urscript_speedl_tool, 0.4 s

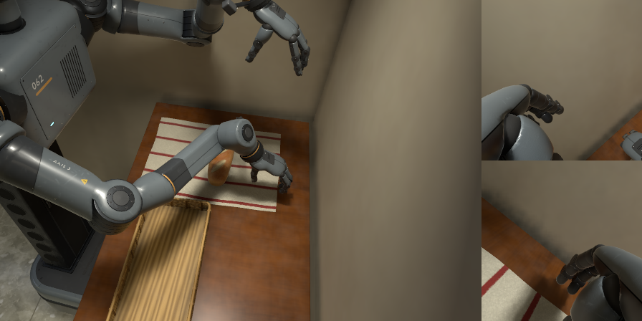R 148 879 655, 0 100 0, 100 0 -10, 63, tips 17 8 124, 27 89 125, 6 86 125, -16 87 121. L 120 521 727, 0 100 0, -97 0 23, 96, tips 17 13 122, 29 -106 123, 6 -107 125, -18 -107 121. Base. Camera 943, 6 77 63, 100 -8 0

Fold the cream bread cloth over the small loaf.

speedl(in_tool([0.003, 0.004, 0.078, 0.01, 0.01, -0.04]), a=5) # right
rq_move(122) # right
set_thumb([0.000, 0.007, 0.000]) # right
set_index([0.000, -0.012, 0.000]) # right
set_middle([0.000, -0.006, 0.000]) # right
set_ring([0.000, -0.008, 0.000]) # right
speedl(in_tool([0.000, 0.000, 0.000, 0.00, 0.00, 0.00]), a=5) # left
rq_move(0) # left
set_thumb([0.000, 0.000, 0.000]) # left
set_index([0.000, 0.000, 0.000]) # left
set_middle([0.000, 0.000, 0.000]) # left
set_ring([0.000, 0.000, 0.000]) # left
set_base([0.000, 0.000, 0.000])
